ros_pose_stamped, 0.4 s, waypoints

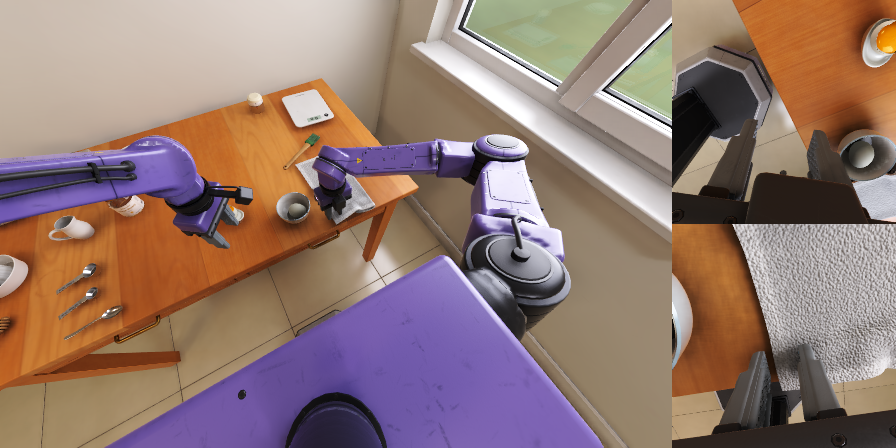R 435 -197 791, 0 0 -100, 1 -100 0, 27. L 418 80 942, 0 0 -100, 81 -58 0, 47. Camera 107 -31 1389, 42 -23 -88, -47 -88 0
right_pose: {position: {x: 0.4349, y: -0.1970, z: 0.7913}, orientation: {x: 1.000, y: 0.003, z: -0.001, w: 0.001}}
right_gripper: {position: 0.0270}
left_pose: {position: {x: 0.4182, y: 0.0798, z: 0.9424}, orientation: {x: -0.889, y: -0.458, z: 0.001, w: 0.001}}
left_gripper: {position: 0.0471}

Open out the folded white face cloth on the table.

right_pose: {position: {x: 0.4339, y: -0.1971, z: 0.7775}, orientation: {x: 1.000, y: 0.003, z: -0.001, w: 0.001}}
left_pose: {position: {x: 0.4180, y: 0.0798, z: 0.9422}, orientation: {x: -0.889, y: -0.459, z: 0.001, w: 0.001}}
